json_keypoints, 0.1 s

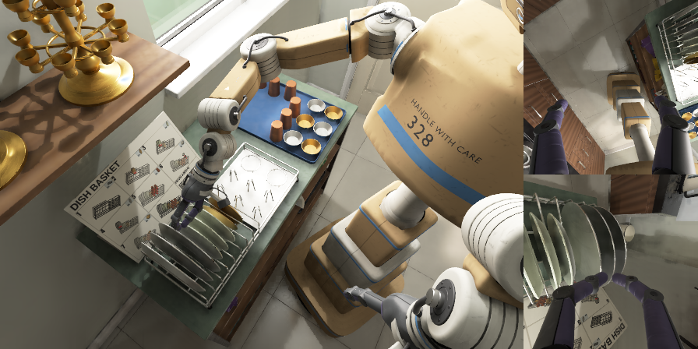R 620 -261 1132, 65 19 -73, 68 29 68, 5, tips 0 -12 144, 0 10 144. L 441 172 1339, 0 0 -100, 0 -100 0, 126, tips 0 75 146, 0 -74 147. Base. Camera 614 93 1848, -30 -44 -85, -84 55 1
{"right": {"points": [541.6, -283.8, 1220.4, 611.4, -265.0, 1123.8, 628.5, -257.7, 1140.9], "thumb": [0.0, -12.3, 143.9], "index": [0.0, 9.5, 143.9]}, "left": {"points": [440.8, 171.6, 1458.8, 440.5, 98.9, 1338.6, 440.6, 245.0, 1339.0], "thumb": [0.0, 74.6, 146.0], "index": [0.0, -74.1, 146.5]}, "base": [0.0, 0.0, 0.000]}

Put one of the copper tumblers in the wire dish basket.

{"right": {"points": [537.7, -285.7, 1240.3, 603.7, -268.3, 1140.1, 627.7, -258.1, 1163.8], "thumb": [0.0, -17.0, 145.0], "index": [0.0, 15.8, 145.9]}, "left": {"points": [440.8, 171.9, 1458.4, 440.6, 99.0, 1338.4, 440.6, 245.1, 1338.5]}}
